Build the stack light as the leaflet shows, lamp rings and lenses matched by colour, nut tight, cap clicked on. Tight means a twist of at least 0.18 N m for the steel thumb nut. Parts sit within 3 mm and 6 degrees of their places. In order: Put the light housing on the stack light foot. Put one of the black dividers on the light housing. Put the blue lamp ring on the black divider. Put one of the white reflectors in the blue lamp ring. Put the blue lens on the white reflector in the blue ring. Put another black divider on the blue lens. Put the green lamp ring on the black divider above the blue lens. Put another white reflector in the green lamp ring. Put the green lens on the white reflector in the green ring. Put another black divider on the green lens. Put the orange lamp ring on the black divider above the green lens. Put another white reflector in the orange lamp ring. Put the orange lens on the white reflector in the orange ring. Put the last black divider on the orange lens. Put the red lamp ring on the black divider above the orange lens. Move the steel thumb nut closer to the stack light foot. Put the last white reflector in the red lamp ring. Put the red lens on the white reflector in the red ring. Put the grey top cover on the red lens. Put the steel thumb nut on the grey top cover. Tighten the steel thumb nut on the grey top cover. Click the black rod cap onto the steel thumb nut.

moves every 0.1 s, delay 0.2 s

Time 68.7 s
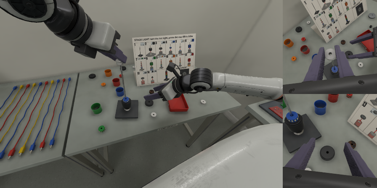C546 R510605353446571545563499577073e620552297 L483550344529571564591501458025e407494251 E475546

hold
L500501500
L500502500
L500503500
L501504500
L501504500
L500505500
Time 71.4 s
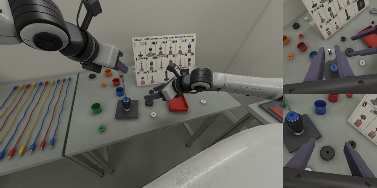C546 R510605353446571545563499577073e620552297 L483561344529571564591501458025e407496253 E475546

L500510500
L500513500
L500515500
L500516500
L500517500
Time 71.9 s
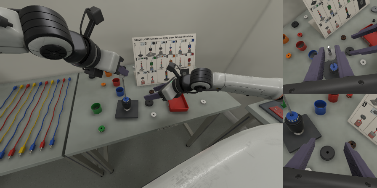C546 R511605353446571545563499577073e620552297 L483566344529571564591501458025e407498254 E475546

L500517500e501505504
L500517500e501505504
L499517500e500506505
L499517500
L500517499
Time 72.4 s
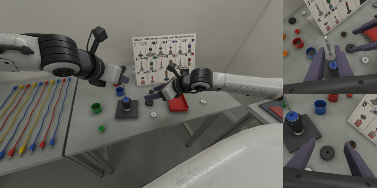C546 R511605353446571545563499577073e620552297 L483576344529571564591501458025e407502257 E475546

L500517500
L499517500
L499516500
L500517500
L500517500
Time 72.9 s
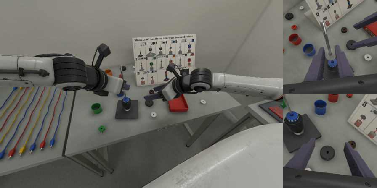C546 R510605353446571545563499577073e620552297 L483585344529571564591501457025e406508260 E475546

L499516500
L500515499e500508504
L500515499e501508504
L500513499
L500511500
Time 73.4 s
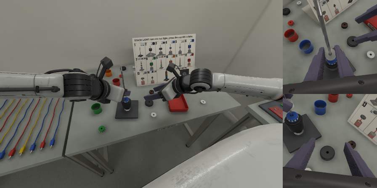C546 R510605353446571545563499577073e620552297 L483594344529571564591501458025e406514262 E475546

R500499500 L500508500
L499505500
L499502500
hold
hold
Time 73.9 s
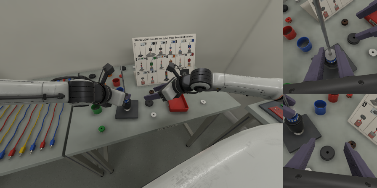C546 R510605353446571545563499577073e620552297 L483598344529571564591501458025e406517263 E475546

hold
L500501500
L500502500
L500502500
L499502500
L499502500
L499502500
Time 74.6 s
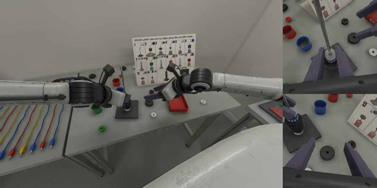C546 R511605353446571545563499577073e620552297 L483599344529571564591501458025e406518264 E475546

L499502500
L500502500
L500502500
L500503500
hold
L500500500
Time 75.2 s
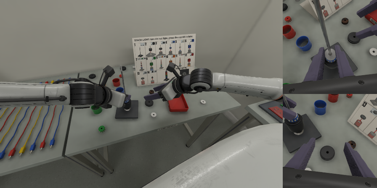C546 R511605353446571545563499577073e620552297 L483600344529571564591501458025e406519264 E475546

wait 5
L500500500500500500540
L500500500500500500540
L500500500500500500540
L500500500500500500540
L500500500500500500530
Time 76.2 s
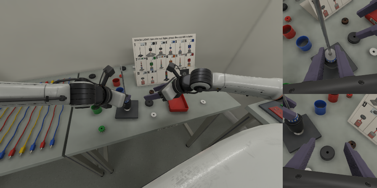C546 R511605353446571545563499577073e620552297 L483600344529571564591501458029e406519264 E475546

hold
hold
hold
hold
hold
hold
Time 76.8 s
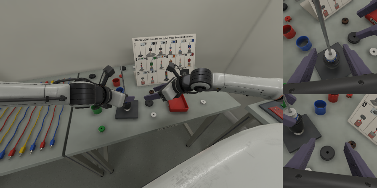C546 R511605353446571545563499577073e620552297 L483600344529571564591501458067e406519264 E475546

hold
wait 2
L497498494
L494496488499501500500
L492493483499500501500
L489492479498500501500
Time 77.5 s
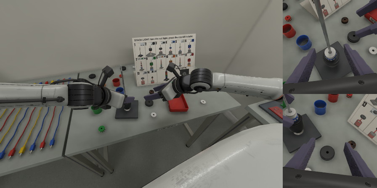C546 R510605353446571545563499577073e620552297 L482599342530571564590501457070e404518262 E475546

L482490483497501501500
L474489492497502501500
L472491504497503502500e495477484
L472493513497503502500
L472493518497503501500
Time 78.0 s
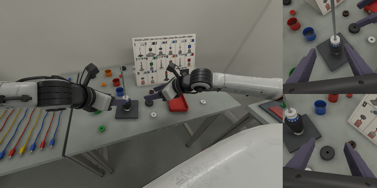C546 R511605353446571545563499577073e620552297 L470594336529575560589501455070e398509253 E475546

L472494520497503501500
L476497523497504502500
L483502526498504501500
L494508529499504500500
L504513529500504500500
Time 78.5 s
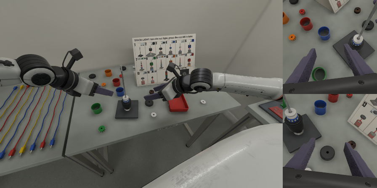C546 R511605353446571545563499577073e620552297 L458591346531578554586501450070e397509252 E475546

L512515528501504500500
L515515528502504500500
L515516528502504500500
L514517527502504500500e522523519
L512521523502503500500
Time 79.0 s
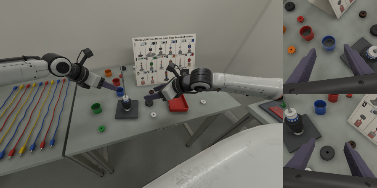C546 R511605353446571545563499577073e620552297 L462599362536578551582500443070e402524262 E475546

L510525519
L508527514501501500500
L506528510
L505524507
L504520505
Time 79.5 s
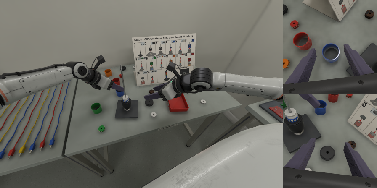C546 R511604353446571545563499577073e620552297 L468613373539577551579501439070e415540271 E475546

L503515504
L501511503
hold
L500501500
L500500500
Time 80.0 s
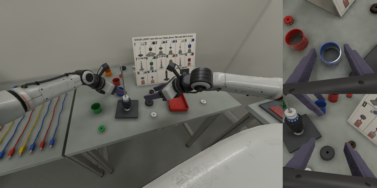C546 R511604353446571545563499577073e620552297 L469620375538577551579501439070e418546272 E475546

hold
L500500500500500500497
hold
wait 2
L500500500500500500497
hold
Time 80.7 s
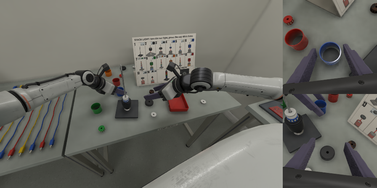C546 R511604353446571545563499577073e620552297 L469620375538577551579501439067e418546272 E475546

L500500500500500500497
hold
L500500500500500500497
hold
L500500500500500500497
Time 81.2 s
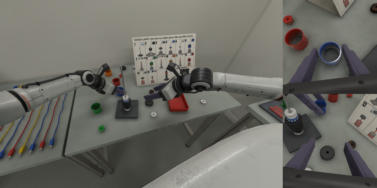C546 R511604353446571545563499577073e620552297 L469620375538577551579501439058e418546272 E475546

hold
L500500500500500500497
hold
L500500500500500500497
hold
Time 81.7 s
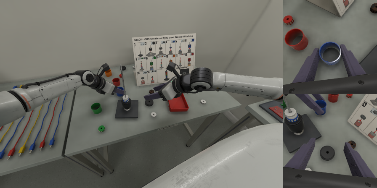C546 R511604353446571545563499577073e620552297 L469620375538577551579501439052e418546272 E475546

L500500500500500500497
hold
hold
L500500500500500500497
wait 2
L500494500e500493501
L500488500
L500481500
L499476500
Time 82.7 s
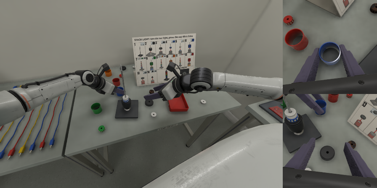C546 R511605353446571545563499577073e620552297 L469619375538577551579501439049e418544273 E475546

L499470499
L499467498500499500500
L499467497e494476497
L499467496e495476497
L498467495500499500500e494477495
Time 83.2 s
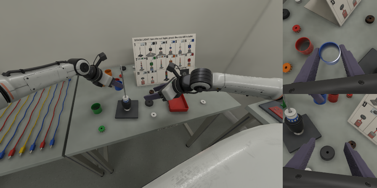C546 R511605353446571545563499577073e620552297 L469604374538577552580501440049e415534271 E475546

L497468495499498500500e494479493
L498468494499498500500e495479494
L498468494500498500500e495479493
L498468494e495480492
L499467494500499499500e496481493
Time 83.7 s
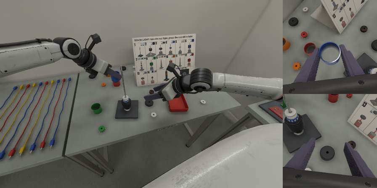C546 R511605353446571545563499577073e620552297 L468586372536577553582501442049e411522268 E475546

L499467494500498499500e497481492
L499468493500498500500
L499468493
L498467494500499500500
L498468494499498500500
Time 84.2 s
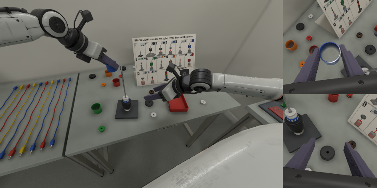C546 R511605353446571545563499577073e620552297 L467567368535577554584501445049e410511263 E475546

L498468494499498500500
L500469494500498500500e503482492
L500469492500498500500e503481491
L505471488500498500500e502482490
L510475484500497500500
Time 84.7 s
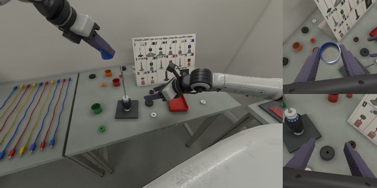C546 R511605353446571545563499577073e620552297 L466551365533577555585501448049e410504260 E475546

L515483480500497500500
L519489477500497500500
L521494477500497500500
L522499477500497500500e506482488
L521507479499497500500e507484490
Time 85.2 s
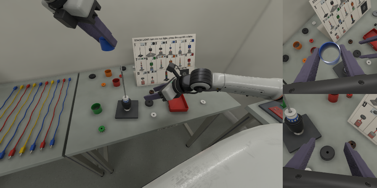C546 R511605353446571545563499577073e620552297 L474539354529577557588501453049e411492253 E475546

L519514481499498500500e506489493
L512523488500499500500
L505529494
L501533498
L500533500
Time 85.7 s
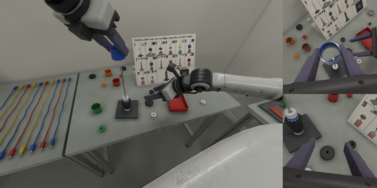C546 R510605353446571545563499577073e620552297 L483547345526577558590501457049e414488250 E475546

L500533500e502504506
L500533500
L500532500
L500533500
L500533500e507505508
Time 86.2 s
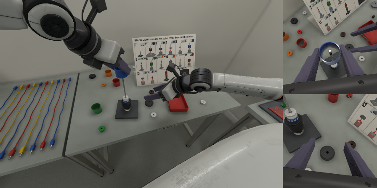C546 R511605353446571545563499577073e620552297 L483565344527577558590501457049e414491254 E475546

L500533499
L500532500
L500532500
L500531500e507510511
L500529499e506511510
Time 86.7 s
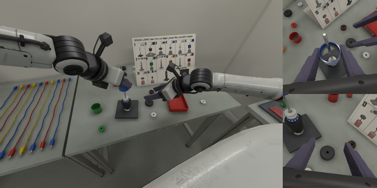C546 R511605353446571545563499577073e620552297 L483584345527577558590501457049e418496259 E475546

L500524499e502512509
L500520500500500500497e499513508
L500515500e499511506
L500511500
L500505500
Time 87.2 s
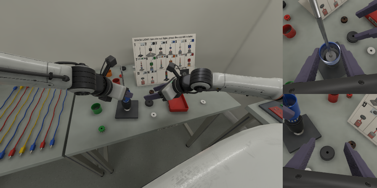C546 R511605353446571545563499577073e620552297 L483597344527577558590501457049e419502264 E475546

hold
hold
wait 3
L500501500
L500503500
L500504500
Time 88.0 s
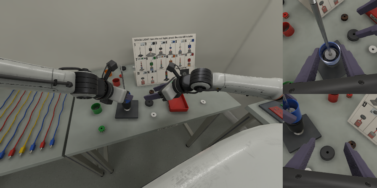C546 R511605353446571545563499577073e620552297 L483599344527577558590501457049e418503264 E475546

L499503501
L500503500
L500503500
L500503500
L500502500
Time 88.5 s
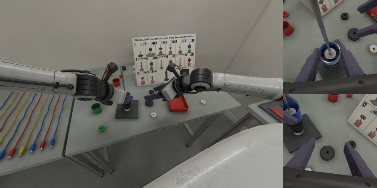C546 R511605353446571545563499577073e620552297 L483601344527577558590501457049e418505265 E475546

L500502500
L500502500
L500502500
L500502500
L500503500
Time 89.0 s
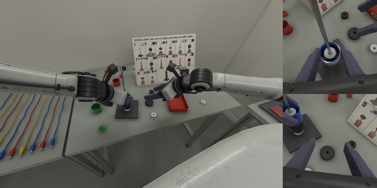C546 R511605353446571545563499577073e620552297 L483602344527577558590501457049e418506266 E475546

hold
L500500500
hold
hold
hold
hold
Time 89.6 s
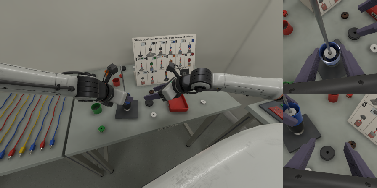C546 R511605353446571545563499577073e620552297 L483602344527577558590501457049e418506266 E475546

hold
L500500500500500500523
hold
hold
hold
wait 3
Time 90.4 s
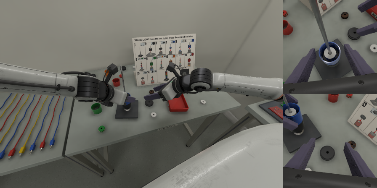C546 R511605353446571545563499577073e620552297 L483602344527577558590501457072e418506266 E475546

hold
R500503500 L498499495
R499508500 L495498489
R498512501 L492497483
R498515502 L489496479501499499500
R498517501 L487496475
R498519501 L484497473501499499500
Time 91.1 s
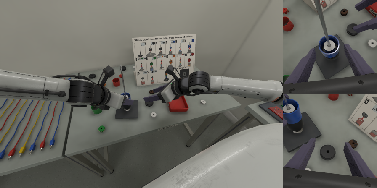C546 R510610353446571545563499577073e619554297 L479601337527576559590501457072e411506262 E475546

R498519502 L480501475501497500500e474505483
R498517502 L477505478502496500500e475509483
R499514502 L476508480502495499500
R498512501 L475510482502494499497
R499509501 L476509484502494499500
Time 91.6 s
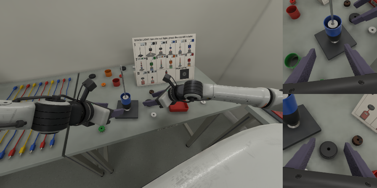C546 R509619354446571545563499577073e618559297 L468602324524574563593501463072e396510252 E475546

R500506500 L478508485502495499500
R499503500 L481507487501496500500e486509485
L484506489501496500500e490506488
L488504492501497500500e492506490
L492502494501498500500
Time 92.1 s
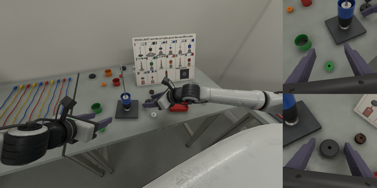C546 R508622354446571545563499577073e617561297 L457606317520571567596501471072e387517244 E475546

L496501497500499500500
L499501499500500500497
L500500500500500500500
L500500500500500500497
hold
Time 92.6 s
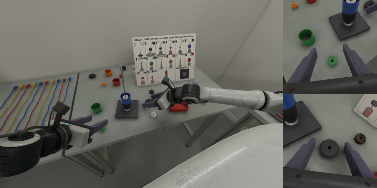C546 R508622354446571545563499577073e617561297 L454607315518571568596501474066e384519240 E475546

L500500500500500500497
hold
L500500500500500500497
hold
L500500500500500500497
